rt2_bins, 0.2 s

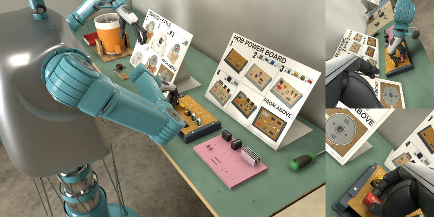R 434 43 55, 4 4 -100, 100 4 4, 11, tips 15 35 124, 24 62 125, 6 61 125. L 413 284 263, 0 0 -100, -42 91 0, 96, tips 15 12 123, 21 -106 124, 4 -106 125. Base. Camera -37 -891 808, 35 72 -60, 87 -48 -8

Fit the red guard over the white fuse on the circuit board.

0 128 128 127 128 128 128 255 128 128 128 128 128 128 128 128 128 128 128 128 128 128 128 0 128 128 128 128 128 128 128 128 128 128 128 128
